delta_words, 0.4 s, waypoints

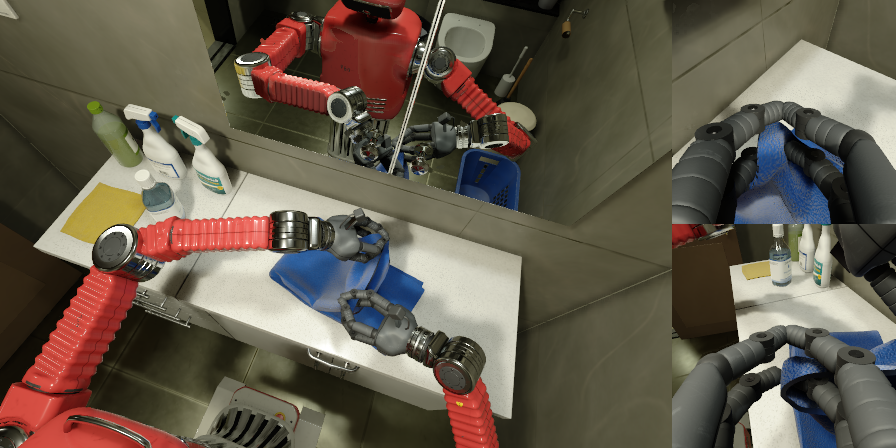R 57 699 201, -79 34 52, 56 4 83, 0, tips 18 -3 147, 18 7 148, -18 8 145, -18 -8 145. L 130 690 348, 80 55 23, 27 0 -96, 0, tips 19 4 147, 18 -6 148, -18 -8 148, -18 8 148. Camera 922, 4 87 49, 100 -5 0

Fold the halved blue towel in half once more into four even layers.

R left 58 up 41 away 34 tipnear 3 cw 1 tipright 4t500527482i500462473m500468479r500532480 L left 50 up 39 away 31 ccw 4t500475484i500540471m500540473r500461473
